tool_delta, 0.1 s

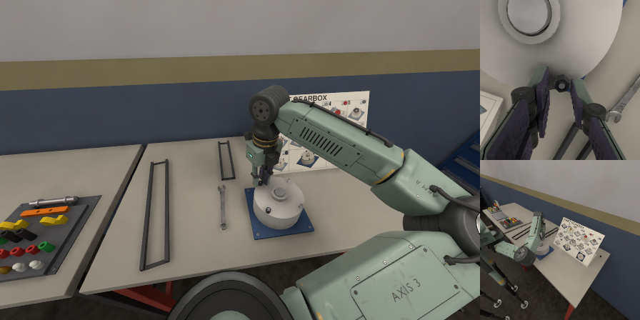R 64 393 343, 0 100 1, -86 1 -51, 21. Base. Head -8 42. Camera 490, 0 67 74, 100 0 0

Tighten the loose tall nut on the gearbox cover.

R501499500500501519479 B500500500
